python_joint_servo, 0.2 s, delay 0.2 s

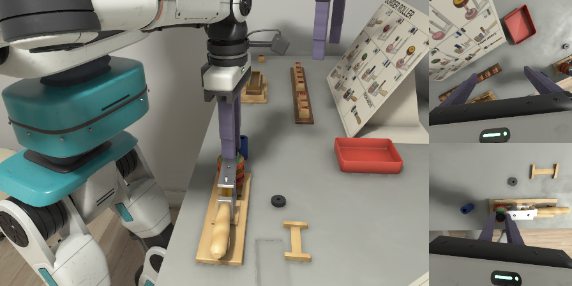R joints 104 8 -101 98 -78 79 -103, 383 31 913, 1 0 -100, 20 -98 0, 26. L joints 96 58 -73 92 -85 112 -144, 466 348 1031, 0 0 -100, 0 -100 0, 128. Torso joints 326. Base. Camera 665 -502 1272, -44 74 -50, 87 49 -4
right.servo_j([1.814, 0.138, -1.757, 1.717, -1.357, 1.387, -1.805])
right.gripper.move(0.026)
left.servo_j([1.681, 1.011, -1.277, 1.609, -1.492, 1.954, -2.518])
left.gripper.move(0.128)
torso.move(0.326)
base.move(0.000, 0.000, 0.000)

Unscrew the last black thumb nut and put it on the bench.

right.servo_j([1.791, 0.144, -1.735, 1.720, -1.376, 1.407, -2.321])
right.gripper.move(0.041)
